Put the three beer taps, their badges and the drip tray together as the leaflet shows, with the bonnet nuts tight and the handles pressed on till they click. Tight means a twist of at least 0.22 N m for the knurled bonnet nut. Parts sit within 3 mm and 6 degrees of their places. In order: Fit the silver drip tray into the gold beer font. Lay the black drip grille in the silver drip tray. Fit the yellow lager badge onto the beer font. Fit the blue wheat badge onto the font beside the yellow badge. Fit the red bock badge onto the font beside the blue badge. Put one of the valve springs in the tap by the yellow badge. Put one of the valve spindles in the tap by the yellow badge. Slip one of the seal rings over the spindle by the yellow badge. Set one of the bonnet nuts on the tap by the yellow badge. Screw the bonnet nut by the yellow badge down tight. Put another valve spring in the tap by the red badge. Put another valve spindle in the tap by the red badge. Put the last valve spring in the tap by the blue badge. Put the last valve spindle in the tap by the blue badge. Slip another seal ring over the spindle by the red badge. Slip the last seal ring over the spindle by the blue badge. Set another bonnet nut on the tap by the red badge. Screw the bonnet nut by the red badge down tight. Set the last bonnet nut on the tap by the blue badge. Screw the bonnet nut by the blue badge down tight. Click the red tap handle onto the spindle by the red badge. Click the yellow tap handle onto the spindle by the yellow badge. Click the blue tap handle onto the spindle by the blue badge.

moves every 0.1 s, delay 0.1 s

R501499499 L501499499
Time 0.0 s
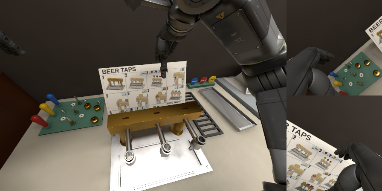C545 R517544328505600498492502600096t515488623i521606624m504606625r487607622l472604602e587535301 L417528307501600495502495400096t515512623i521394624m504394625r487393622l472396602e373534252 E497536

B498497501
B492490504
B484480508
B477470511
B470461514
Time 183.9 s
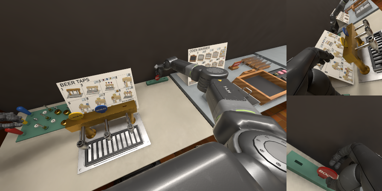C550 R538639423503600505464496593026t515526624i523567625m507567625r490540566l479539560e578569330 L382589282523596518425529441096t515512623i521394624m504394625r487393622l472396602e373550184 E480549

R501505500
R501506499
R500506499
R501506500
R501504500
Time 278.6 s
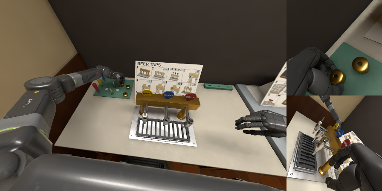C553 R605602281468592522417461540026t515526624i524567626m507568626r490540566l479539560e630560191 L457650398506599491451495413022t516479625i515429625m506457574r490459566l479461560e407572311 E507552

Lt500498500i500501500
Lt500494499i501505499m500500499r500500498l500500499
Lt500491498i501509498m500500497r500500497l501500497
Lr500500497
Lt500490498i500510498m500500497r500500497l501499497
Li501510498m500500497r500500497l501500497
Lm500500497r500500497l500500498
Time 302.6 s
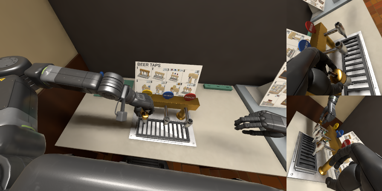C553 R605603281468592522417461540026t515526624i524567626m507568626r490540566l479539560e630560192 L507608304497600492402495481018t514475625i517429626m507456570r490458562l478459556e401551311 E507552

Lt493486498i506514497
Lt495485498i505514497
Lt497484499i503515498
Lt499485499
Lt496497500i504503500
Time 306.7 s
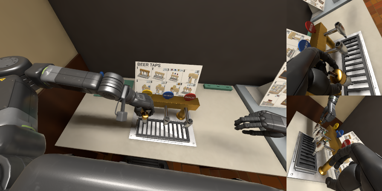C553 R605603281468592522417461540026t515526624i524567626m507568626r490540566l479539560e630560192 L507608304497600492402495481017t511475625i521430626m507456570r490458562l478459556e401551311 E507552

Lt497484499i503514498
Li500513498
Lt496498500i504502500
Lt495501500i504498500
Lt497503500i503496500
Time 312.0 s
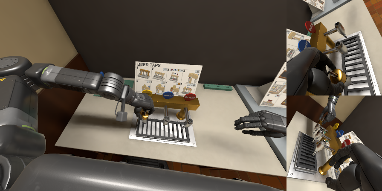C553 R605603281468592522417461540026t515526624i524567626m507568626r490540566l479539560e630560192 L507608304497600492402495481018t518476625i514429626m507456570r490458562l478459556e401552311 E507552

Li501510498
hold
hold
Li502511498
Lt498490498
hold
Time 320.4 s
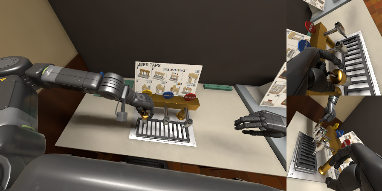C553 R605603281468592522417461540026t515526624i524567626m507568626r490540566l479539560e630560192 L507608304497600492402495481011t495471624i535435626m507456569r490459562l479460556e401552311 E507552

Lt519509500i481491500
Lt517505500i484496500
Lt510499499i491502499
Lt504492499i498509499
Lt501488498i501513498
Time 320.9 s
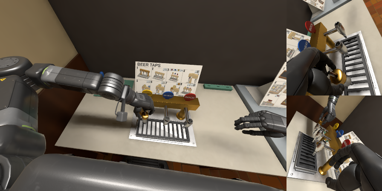C553 R605603281468592522417461540026t515526624i524567626m507568626r490540566l479539560e630560192 L507608304497600492402495481022t517478624i514428626m507456569r490459562l479460556e401552311 E507552

Lt498489498i502512498
Lt497490498
Lt495490498i503511498
Lt494489498i505511498
Lt494488498i507512497
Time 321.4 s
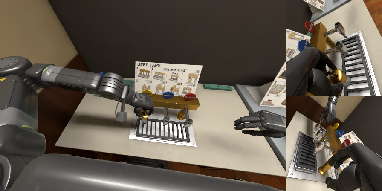C553 R605603281468592522417461540026t515526624i524567626m507568626r490540566l479539560e630560192 L507608304497600492402495481018t514476624i516430626m507456569r490459562l479460556e401552311 E507552

Lt494486498i507513497
Lt494485498i505514497
Lt496485499i503514498
Lt499485499i501514497
Lt496497500i504504500
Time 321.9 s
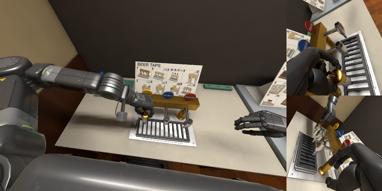C553 R605603281468592522417461540026t515526624i524567626m507568626r490540566l479539560e630560192 L507608304497600492402495481010t500470624i530435626m507456569r490459562l479460556e401552311 E507552

Lt495500500i504500500
Lt495502500i503498500
Lt500505500i499495500
Lt509509500i491491500
Lt518510500i484491500
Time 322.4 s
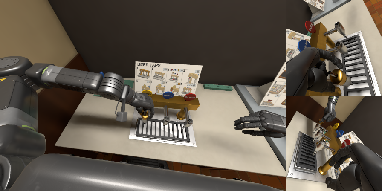C553 R605603281468592522417461540026t515526624i524567626m507568626r490540566l479539560e630560192 L507608304497600492402495481013t495472624i533433626m507456569r490459562l479460556e401552311 E507552

Lt519508500i482494500
Lt513501499i489500499
Lt506494499i496507499
Lt502488498i501512498
Lt500488498i501512498
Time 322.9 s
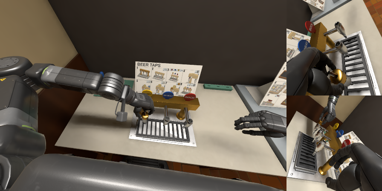C553 R605603281468592522417461540026t515526624i524567626m507568626r490540566l479539560e630560192 L507608304497600492402495481020t517477624i515429625m507456569r490459562l479460556e401552311 E507552

Lt497490498
Lt496490498i502511498
L499500501t495489498i504511498
Lt494488498i507512498
Lt493487498i507513497
Lt494486498i507514497
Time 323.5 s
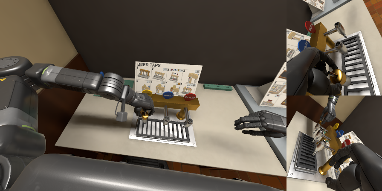C553 R605603281468592522417461540026t515526624i524567626m507568626r490540566l479539560e630560192 L507608304497600492402495481017t510475624i521431626m507456569r490459562l479460556e401552311 E507552

Lt495485498i504514497
Lt497485499i502514497
Lt500486499i499513497
Lt496499500i504501500
Lt495502500i504498500
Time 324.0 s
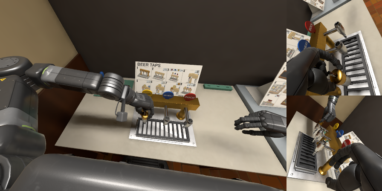C553 R605603281468592522417461540026t515526624i524567626m507568626r490540566l479539560e630560192 L507608304497600492402495481006t498468624i532437625m507456569r490459562l479460556e401552311 E507552

Lt497505500i502496500
Lt505508500i495493500
Lt514510500i486491500
Lt520509500i481492500
Lt516504500i486497500
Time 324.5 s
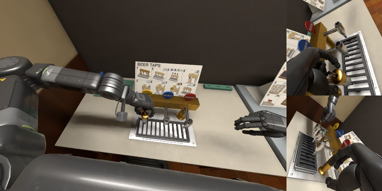C553 R605603281468592522417461540026t515526624i524567626m507568626r490540566l479539560e630560192 L507608304497600492402495481021t505477624i525428626m507456569r490459562l479460556e401552311 E507552

Lt509497499i493504500
Lt503490498i499510499
Lt501487498i501513498
Lt498490498i502511498
Lt497490499
Lt495490498i504511498
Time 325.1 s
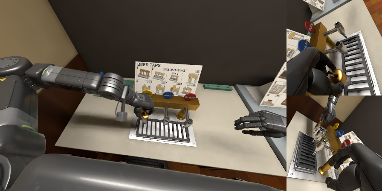C553 R605603281468592522417461540026t515526624i524567626m507568626r490540566l479539560e630560192 L507608304497600492402495481018t516476624i514430626m507456569r490459562l479460556e401552311 E507552

Lt494489498i506512497
Lt493488498i507513497
Lt493486498i506514497
Lt495485499i505514498
Lt497485499i503514498
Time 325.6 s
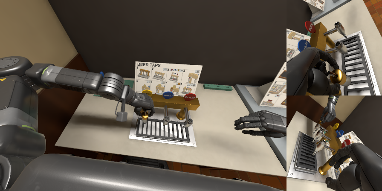C553 R605603281468592522417461540026t515526624i524567626m507568626r490540566l479539560e630560192 L507608304497600492402495481015t506474624i524432626m507456569r490459562l479460556e401552311 E507552

Lt499486499i500514497
Lt496498500i503502500
Lt495501500i504499500
Lt496503500i503497500
Lt502506500i498494500
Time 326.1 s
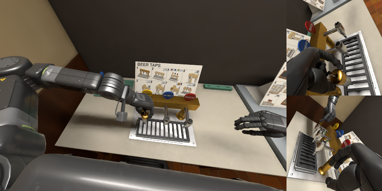C553 R605603281468592522417461540026t515526624i524567626m507568626r490540566l479539560e630560192 L507608304497600492402495481008t496469624i533437626m507456569r490459562l479460556e401552311 E507552

Lt511509500i490491500
Lt519509500i483491500
Lt518507499i483494499
Lt512500499i490501499
Lt505493499i497508499
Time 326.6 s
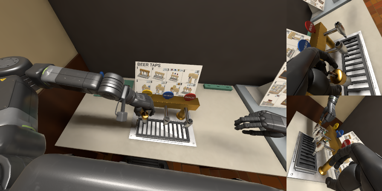C553 R605603281468592522417461540026t515526624i524567626m507568626r490540566l479539560e630560192 L507608304497600492402495481024t512479624i518426626m507456569r490459562l479460556e401552311 E507552

Lt501488499i501513499
Lt498489498i502512498
Lt497490498
Lt496490498i503511498
Lt494489498i504511498
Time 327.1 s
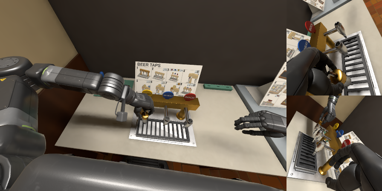C553 R605603281468592522417461540026t515526624i524567626m507568626r490540566l479539560e630560192 L507608304497600492402495481018t516476624i515430626m507456569r490459562l479460556e401552311 E507552

L499500501t493488498i506512497
Lt493486498i506513497
Lt494485498i506514497
Lt496485499i504514498
Lt498485499i501514498
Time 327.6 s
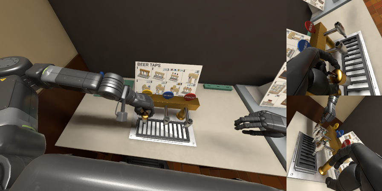C553 R605603281468592522417461540026t515526624i524567626m507568626r490540566l479539560e630560192 L507608304497600492402495481014t504473624i526433626m507456569r490459562l479460556e401552311 E507552

Lt495497500i503504500
Lt495500500i504500500
Lt495502500i504498500
Lt499504500i501496500
Lt507508500i493492500
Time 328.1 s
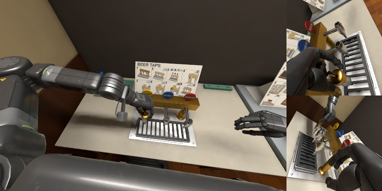C553 R605603281468592522417461540026t515526624i524567626m507568626r490540566l479539560e630560192 L507608304497600492402495481010t494471624i535436626m507456569r490459562l479460556e401552311 E507552

Lt516510500i485491500
L499500500t520508499i481493499
Lt515503499i487498499
Lt507495499i494505499
Lt502489499i500511499
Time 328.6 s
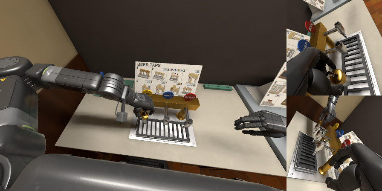C553 R605603281468592522417461540026t515526624i524567626m507568626r490540566l479539560e630560192 L507608304497600492402495481024t516480624i515426625m507456569r490459562l479460556e401552311 E507552

Lt501487498i502513498
Lt498490498
Lt496490498i502511498
Lt495490498i504511498
Lt494489498i506512498
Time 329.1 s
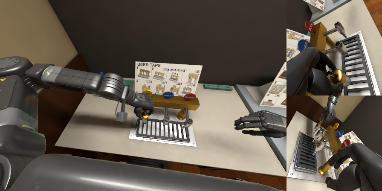C553 R605603281468592522417461540026t515526624i524567626m507568626r490540566l479539560e630560192 L507608304497600492402495481018t515476624i515430626m507456569r490459562l479460556e401552311 E507552

Lt493487498i507513497
Lt494486498i506514497
Lt495485499i504514497
Lt497485499i502514497
Lt500486499i500514497
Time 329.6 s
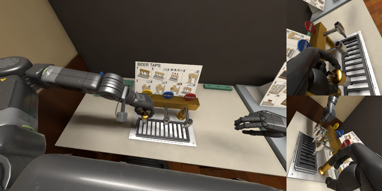C553 R605603281468592522417461540026t515526624i524567626m507568626r490540566l479539560e630560192 L507608304497600492402495481012t501471624i528434626m507456569r490459562l479460556e401552311 E507552

Lt496498500i504502500
Lt495502500i505498500
Lt497503500i503497500
L499500501t503507500i497493500
Lt513509500i488491500
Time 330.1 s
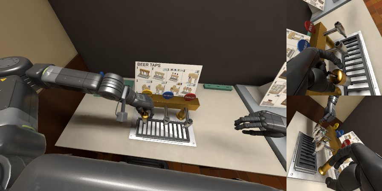C553 R605603281468592522417461540026t515526624i524567626m507568626r490540566l479539560e630560192 L507608304497600492402495481011t495471624i535435626m507456569r490459562l479460556e401552311 E507552

Lt519509500i481492500
Lt517505499i484496500
Lt510499499i491503500
Lt504492499i498509499
Lt501488498i501513498
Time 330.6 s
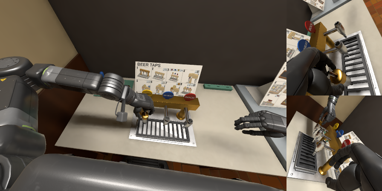C553 R605603281468592522417461540026t515526624i524567626m507568626r490540566l479539560e630560192 L507608304497600492402495481022t516478624i514428626m507456569r490459562l479460556e401552311 E507552

Lt498489498i502512498
Lt497490498
Lt496490498i504511498
Lt495489498i506512497
Lt494488498i507512497
Lt493486498i506513497
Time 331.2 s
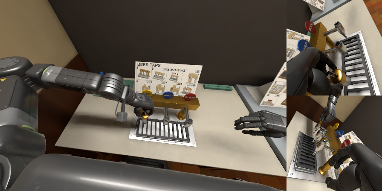C553 R605603281468592522417461540026t515526624i524567626m507568626r490540566l479539560e630560192 L507608304497600492402495481018t513476624i518430626m507456569r490459562l479460556e401552311 E507552

Lt494485498i504514497
Lt496485499i503515497
Lt499486499
Lt496497500i504504500
Lt495501500i504500500
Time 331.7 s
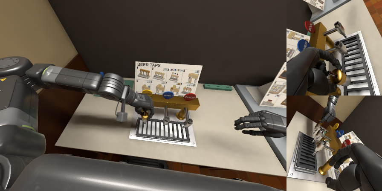C553 R605603281468592522417461540026t515526624i524567626m507568626r490540566l479539560e630560192 L507608304497600492402495481008t499469624i531436626m507456569r490459562l479460556e401552311 E507552

Lt496502500i504498500
Lt500505500i499495500
Lt509509500i492491500
Lt517510500i483491500
Lt519507500i482494500
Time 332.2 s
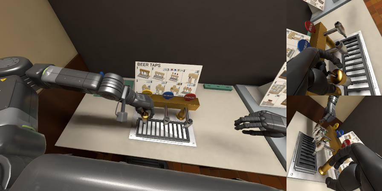C553 R605603281468592522417461540026t515526624i524567626m507568626r490540566l479539560e630560192 L507608304497600492402495481015t498474624i531431626m507456569r490459562l479460556e401552311 E507552

Lt513501500i488500500
Lt506494499i496507499
Lt502488498i501512498
Lt501488498i502512498
Lt498490498
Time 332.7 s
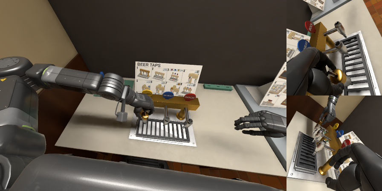C553 R605603281468592522417461540026t515526624i524567626m507568626r490540566l479539560e630560192 L507608304497600492402495481020t516477624i514429626m507456569r490459562l479460556e401552311 E507552

Lt496490498i502511498
Lt494490498i504511498
Lt493488498i506512497
Lt493487498i507513497
Lt494486498i506514497
